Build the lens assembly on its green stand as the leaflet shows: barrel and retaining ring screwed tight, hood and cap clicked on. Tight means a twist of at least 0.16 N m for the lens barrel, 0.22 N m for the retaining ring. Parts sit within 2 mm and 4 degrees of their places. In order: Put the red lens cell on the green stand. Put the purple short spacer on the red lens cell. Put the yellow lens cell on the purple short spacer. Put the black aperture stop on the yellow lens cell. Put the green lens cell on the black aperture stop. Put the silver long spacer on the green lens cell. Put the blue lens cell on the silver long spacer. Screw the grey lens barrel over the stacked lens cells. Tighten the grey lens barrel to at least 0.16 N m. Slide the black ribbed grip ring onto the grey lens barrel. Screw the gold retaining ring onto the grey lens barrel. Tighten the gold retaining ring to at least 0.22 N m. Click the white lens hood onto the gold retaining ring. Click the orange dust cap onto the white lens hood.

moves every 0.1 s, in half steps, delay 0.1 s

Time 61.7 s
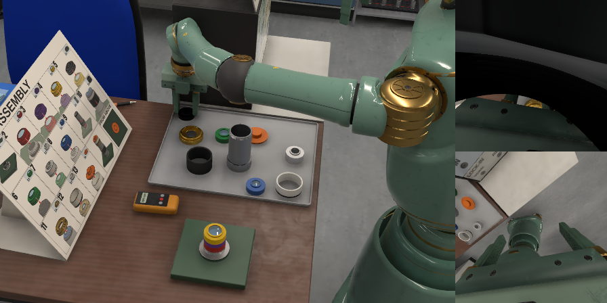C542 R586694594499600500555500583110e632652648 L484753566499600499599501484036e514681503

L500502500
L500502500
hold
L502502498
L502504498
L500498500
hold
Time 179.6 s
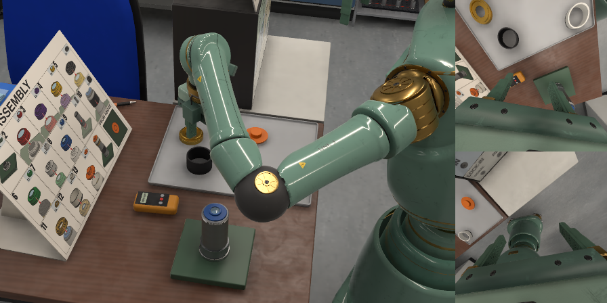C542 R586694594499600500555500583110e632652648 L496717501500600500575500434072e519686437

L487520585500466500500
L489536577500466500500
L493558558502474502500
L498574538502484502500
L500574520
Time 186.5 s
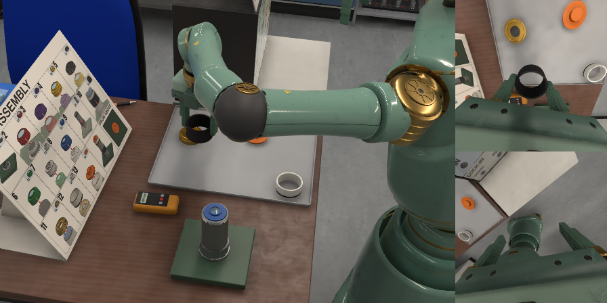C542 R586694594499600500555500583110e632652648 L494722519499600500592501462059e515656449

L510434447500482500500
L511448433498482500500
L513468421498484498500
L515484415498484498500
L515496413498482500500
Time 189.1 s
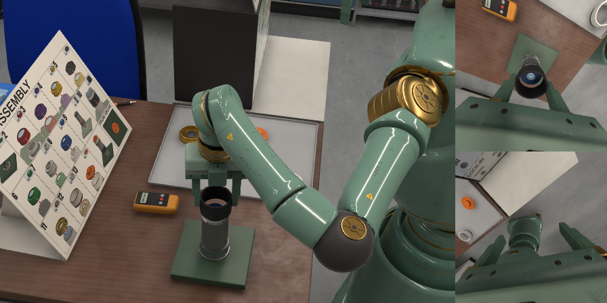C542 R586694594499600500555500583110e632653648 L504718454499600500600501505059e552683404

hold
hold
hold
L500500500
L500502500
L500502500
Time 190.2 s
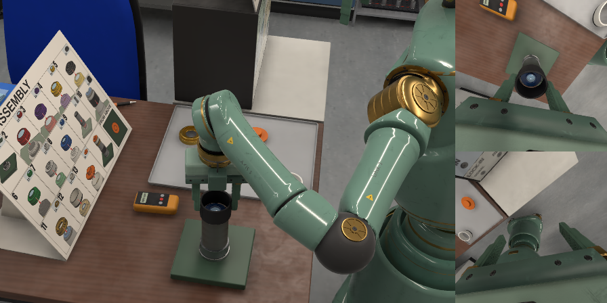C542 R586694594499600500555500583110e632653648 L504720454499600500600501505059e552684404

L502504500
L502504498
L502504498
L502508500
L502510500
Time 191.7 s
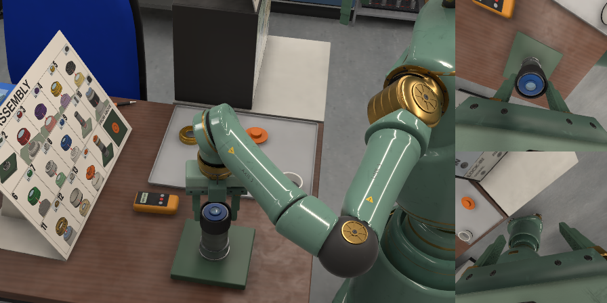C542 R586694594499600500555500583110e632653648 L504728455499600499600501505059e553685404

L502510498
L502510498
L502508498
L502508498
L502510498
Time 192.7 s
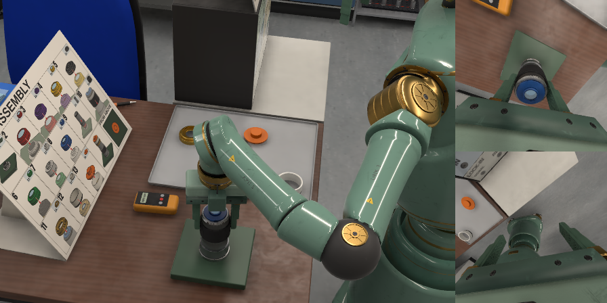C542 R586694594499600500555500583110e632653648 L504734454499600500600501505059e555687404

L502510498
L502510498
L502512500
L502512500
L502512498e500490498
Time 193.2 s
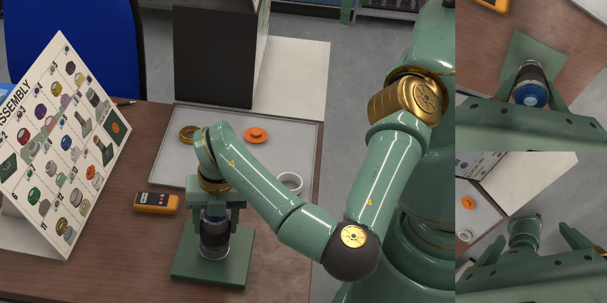C542 R586694594499600500555500583110e632653648 L504737455499600500600501505059e555688404

L504508499
L504506501
L502504500
L502504500
L502504498
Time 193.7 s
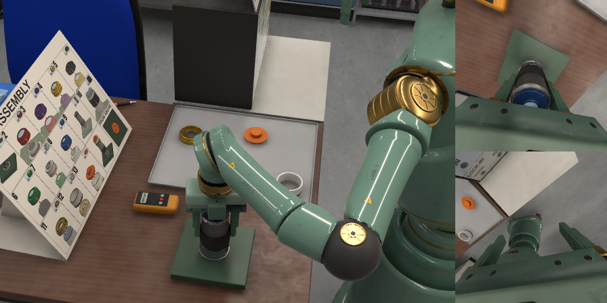C542 R586694594499600500555500583110e632653648 L504739455499600500600501505059e555686403

L502504498
hold
L502502500
L502504500
L502504498
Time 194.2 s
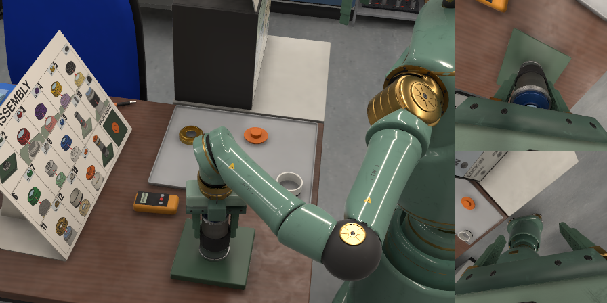C542 R586694594499600500555500583110e632653648 L504740455499600500600501505059e555686404

L502506498
L500500500
hold
L502500500
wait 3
L502500498500500500514
hold
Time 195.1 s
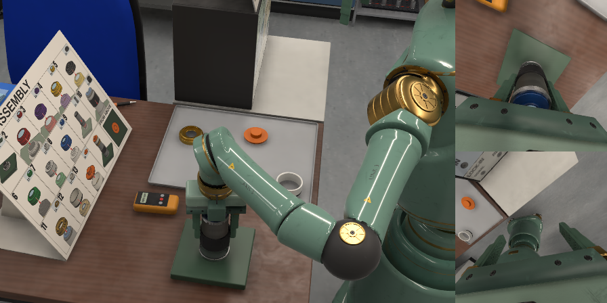C542 R586694594499600500555500583110e632653648 L504740455499600500600501505059e555686403

hold
hold
L500498500
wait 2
L500488500
L500474500
L502454500
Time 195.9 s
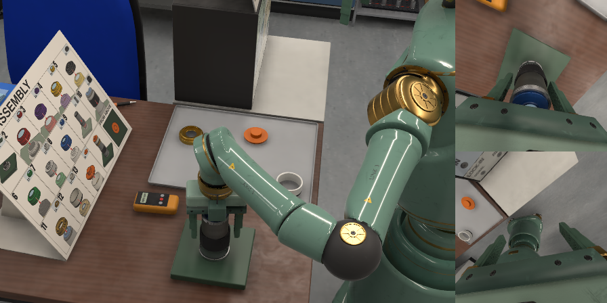C542 R586694594499600500555500583110e632653648 L504738454499600500600501505073e555686403

L502436498
L502420498500492500500
L499414504500480498500e483478504
L494426525498472498500e462472516
L488446553498470500500
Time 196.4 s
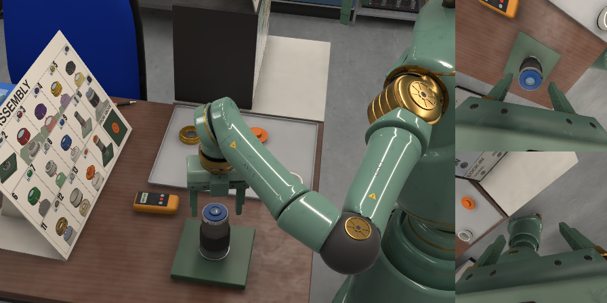C542 R586694594499600500555500583110e632653648 L504717457499600500598501518073e550680405

L484474574500468500500
L483494586500466500500
L484502593500468500500
L485504595502468500500
L485506595502468500500
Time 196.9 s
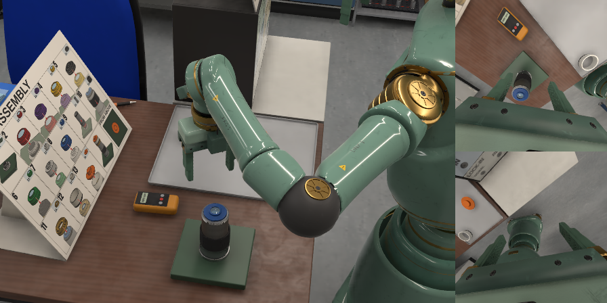C542 R586694594499600500555500583110e632653648 L500714477500600499590501544073e533670417

L487508595502468500500
L487508595502468500500
L484506593502466500500
L484504593502466500500
L485504595502468502500
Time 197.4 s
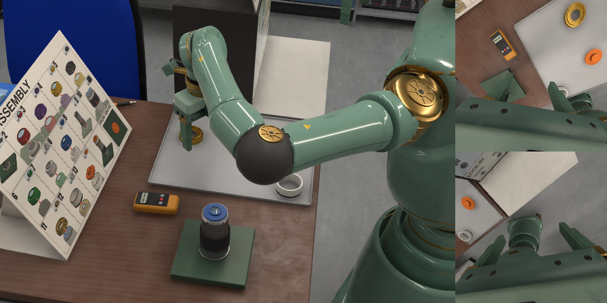C542 R586694594499600500555500583110e632653648 L496716503501600499572500569073e518662438

L483504597502468502500e467472587
L479506596502468500500e472476590
L479506594502468500500e475488593
L482510592502468502500
L483524586502466502500
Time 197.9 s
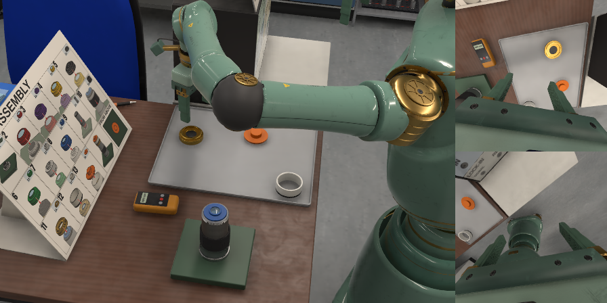C542 R586694594499600500555500583110e632653648 L491719532501600499545501589073e511658463

L485538579502468502500
L488558557502472502500
L490576535502476502500
L495580513
L500574502502496500500
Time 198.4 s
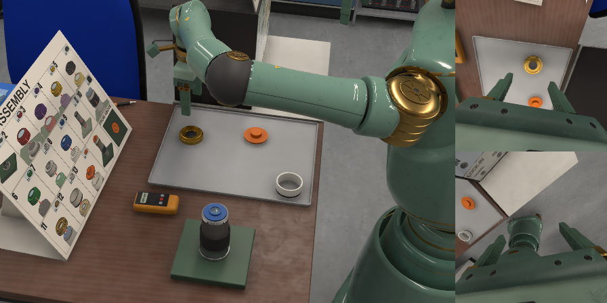C542 R586694594499600500555500583110e632653648 L489733546501600499523501597073e509665479

L502554498
L500532498
L500514498
hold
hold
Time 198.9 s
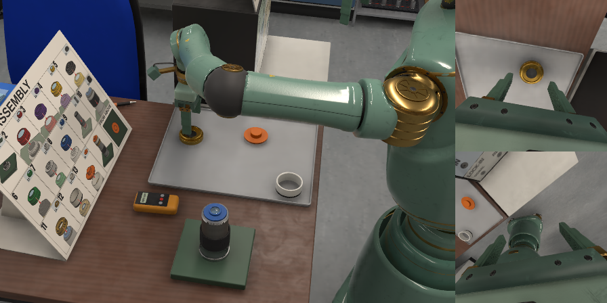C542 R586694594499600500555500583110e632653648 L489744546501600499523500597073e509670479

L500498500
L500500500
L500506500
L500516500
L500530500500500502500
L500538500
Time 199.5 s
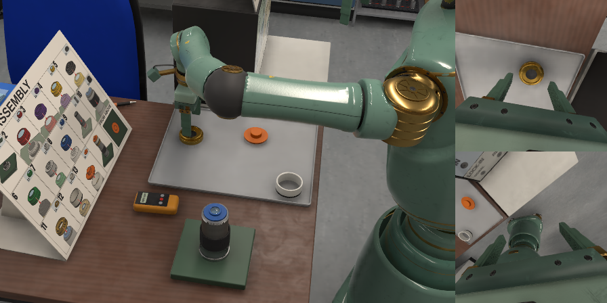C542 R586694594499600500555500583110e632653648 L489748546500600499523501597073e509672480

L500538500
L500530500
L500520500
L502510500
L502504500
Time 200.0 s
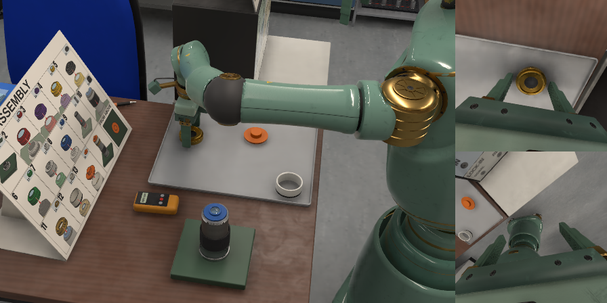C542 R586694594499600500555500583110e632653648 L488755546500600499523501597073e509676481

hold
hold
L500498500500500500496
hold
L502498500500500500496
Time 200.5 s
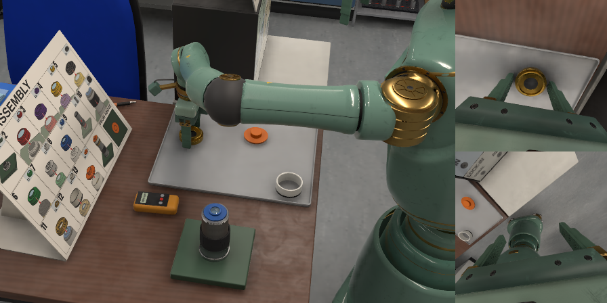C542 R586694594499600500555500583110e632653648 L488755546500600499523501597069e509676481

hold
L500498498500500500496
hold
L500500500500500500496
L502500500
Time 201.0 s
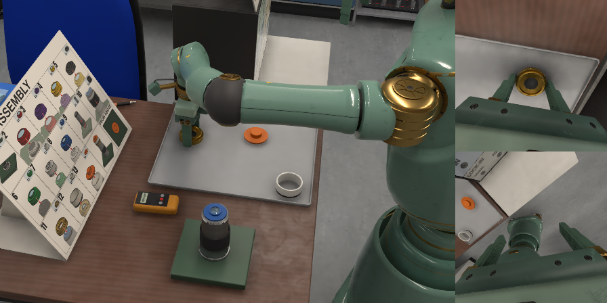C542 R586694594499600500555500583110e632653648 L488755546500600499523501597059e509676481

hold
hold
L500500500500500500496
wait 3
L502490500
L500478500
L500458498
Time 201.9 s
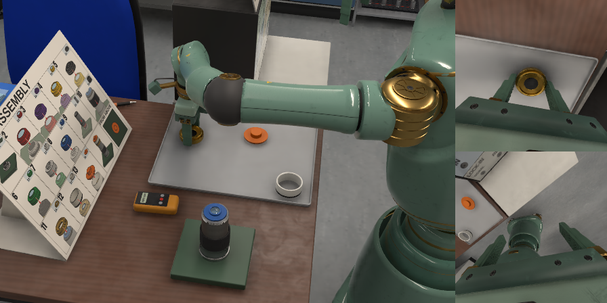C542 R586694594499600500555500583110e632653648 L488753546500600499523501597059e509675481

L500440498e502464492
L500424500e503454495
L500416502500498500500e505450497
L500414498500490500500
L502414490500480500500
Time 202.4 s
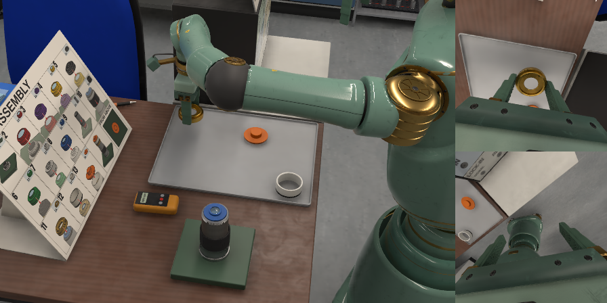C542 R586694594499600500555500583110e632653648 L488731546500600500517500598059e510663478

L505418477498476500500
L508424465498474500500
L509436449500472500500
L512448435500472500500
L515466423498474498500
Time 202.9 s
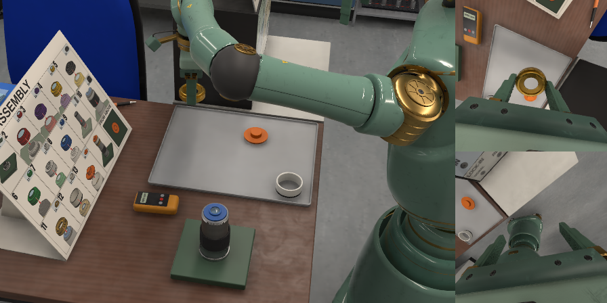C542 R586694594499600500555500583110e632653648 L490715535499600500495500600059e512652466

L516480418498474498500
L517492416500472500500
L517498414500472500500
L517500414498472498500
L515498413498474498500
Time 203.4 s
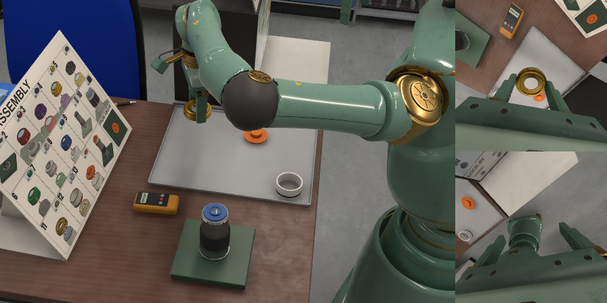C542 R586694594499600500555500583110e632653648 L494712511500600500467500595059e518652444

L515500411498474500500
L518500410498472500500
L517500412498472500500e541544423
L517500412498472500500
L515500415498474498500
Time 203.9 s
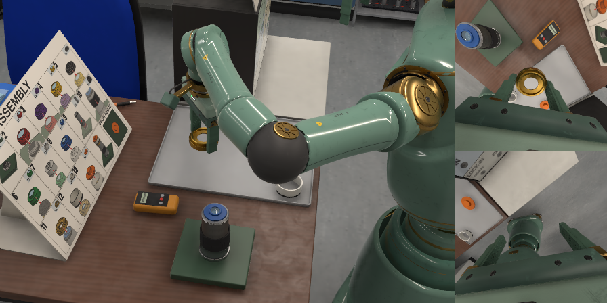C542 R586694594499600500555500583110e632653648 L498712487500600500445500583059e529662423

L515500415498474498500
L516500416498472500500
L517502414498472500500
L519502414498474500500e556554459
L518504416498478500500e558542461
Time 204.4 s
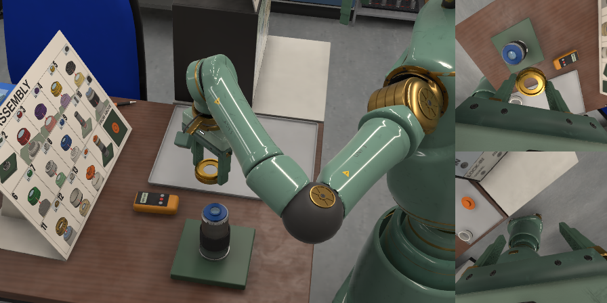C542 R586694594499600500555500583110e632653648 L502712464500600501426500567059e543678409

L517518432498486500500e549526472
L510536453e542516476
L503534476e528510486
L502522490
L501510496
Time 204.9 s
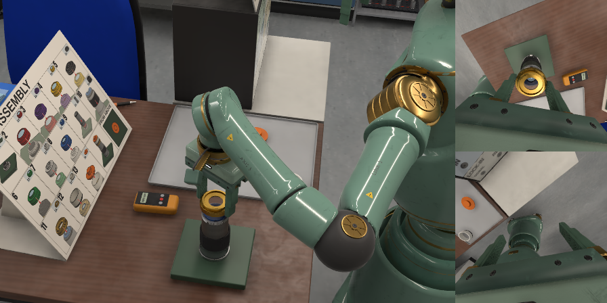C542 R586694594499600500555500583110e632653648 L504719455501600499423501564059e552682404

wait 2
L502498500
hold
L500502500
L500504500
L500508500
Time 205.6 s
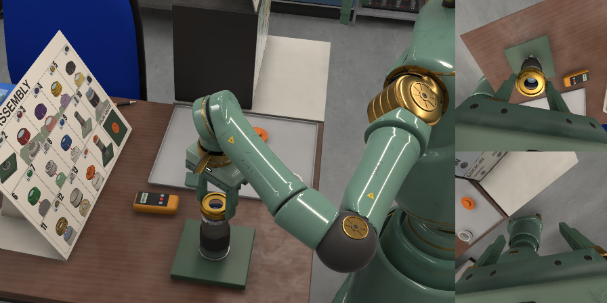C542 R586694594499600500555500583110e632653648 L504720455501600499423501564059e552682404

L500510500
L500508500
L500504500502500500500
hold
hold
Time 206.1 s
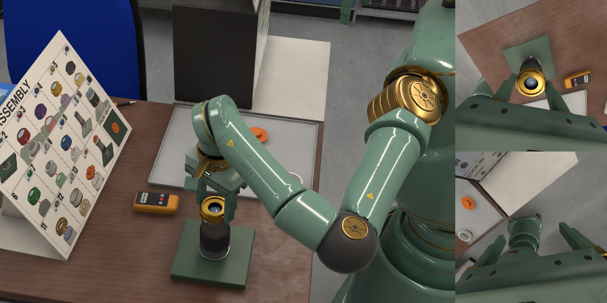C542 R586694594499600500555500583110e632653648 L503722455501600500423500564059e553683404

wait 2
L502500500
L502502502
hold
L500502500
hold
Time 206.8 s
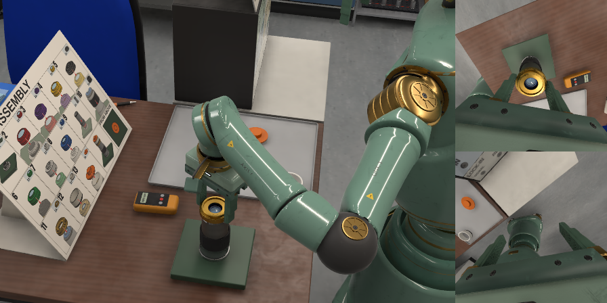C542 R586694594499600500555500583110e632653648 L504723456501600500423500564059e553683404

L502502498
hold
L500502500
hold
L500502500
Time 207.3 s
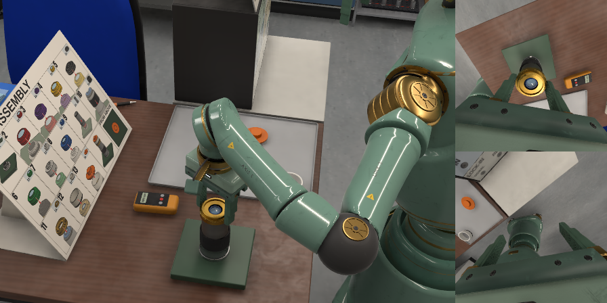C542 R586694594499600500555500583110e632653648 L504724456501600500423500564059e553683404

L500504500
hold
L500498500
hold
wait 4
L500500500500506500500
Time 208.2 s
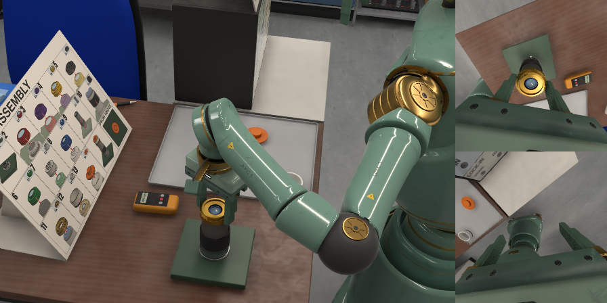C542 R586694594499600500555500583110e632653648 L504724456501600500423500564059e553683404

L500500500500516500500
L500502500500530500500
L500502500500546500500
L500502500500556500500
L500502500500558500500
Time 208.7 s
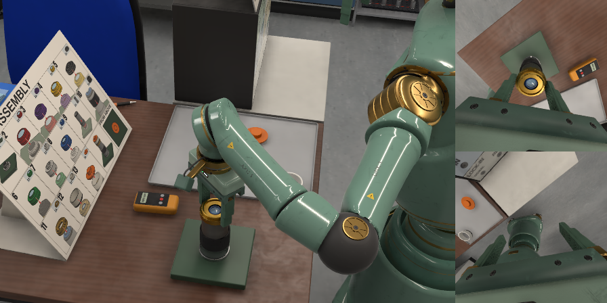C542 R586694594499600500555500583110e632653648 L504724455501600500449500586059e553683404

L500502500500558500500
L500500500500558502500
L500500500500558502500
L500502500500558500500
L500502500500558500500
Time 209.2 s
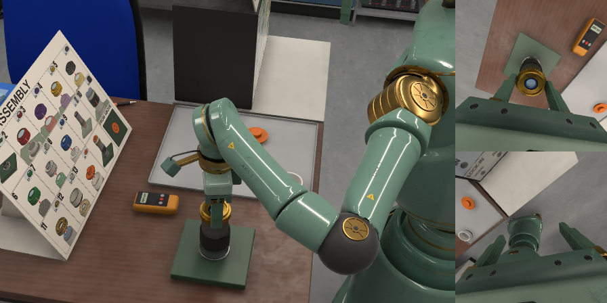C542 R586694594499600500555500583110e632653648 L504724455500600500501500600059e553683404

L500500500500558500500
L500500500500558500500
L500502500500556500500
L500502500500556500500
L500500500500558500500
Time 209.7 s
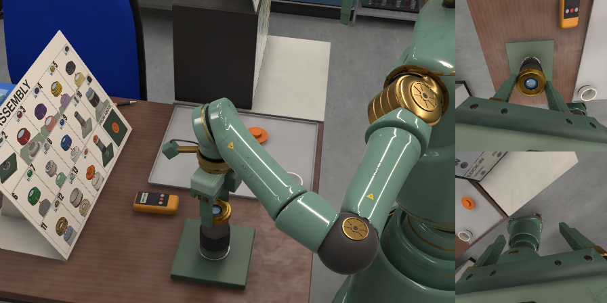C542 R586694594499600500555500583110e632653648 L504724455500600500558500582059e553683404

L500500500500558500500
L500502500500558500500
L500502500500558502500
L500500500500556502500
L500500500500556500500
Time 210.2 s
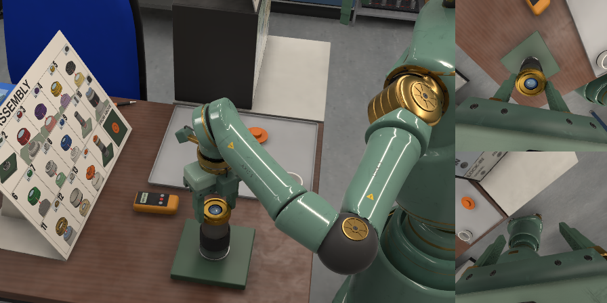C542 R586694594499600500555500583110e632653648 L504724455499600500592501539059e553683404

L500502500500558500500
L500502498500558500500
L500500498500558500500
L500500500500558500500
L498502500500556500500
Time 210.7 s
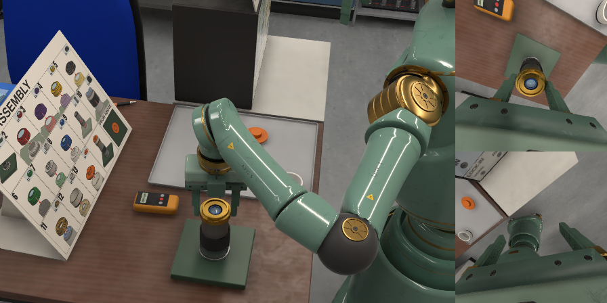C542 R586694594499600500555500583110e632653648 L504724455499600500600501491059e553684404

L498502500500556500500
L498502500500558502500
L498500500500558502500
L498500500500558502500
L498500500500558502500
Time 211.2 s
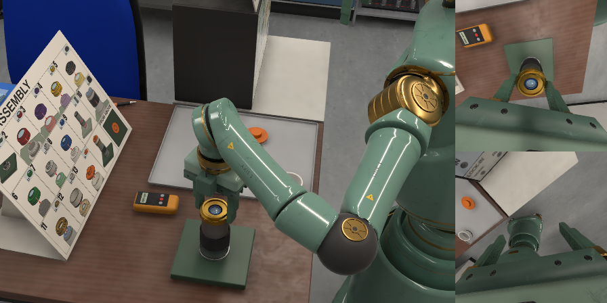C542 R586694594499600500555500583110e632653648 L503724455499600500580501440059e553684404

L498502500500556500500
L498500500500558500500
L498500500500558502500
L498500500502556502500
L500502500500556500500
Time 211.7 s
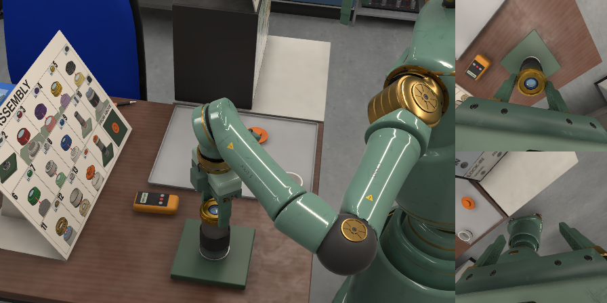C542 R586694594499600500555500583110e632653648 L503724455499600501537501407059e553684404

L500502500500558500500
L500500500500558500500
L500500500500558500500
L500502500500558500500
L500502500500556500500
